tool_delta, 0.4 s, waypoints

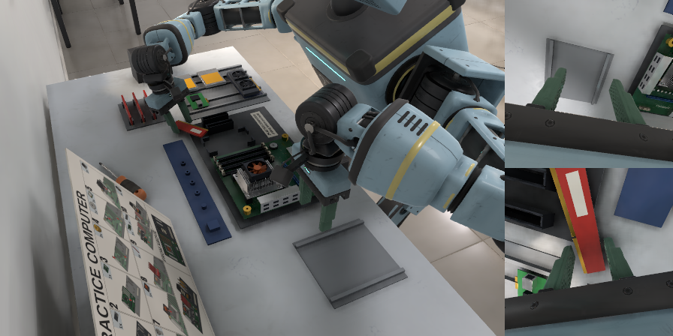R -215 711 994, 27 96 -1, -63 16 -76, 41. L 102 561 515, 0 100 1, -41 0 91, 60. Base. Camera 732, -1 66 75, 100 2 0

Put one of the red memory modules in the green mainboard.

R500500500500500500490 B500500500
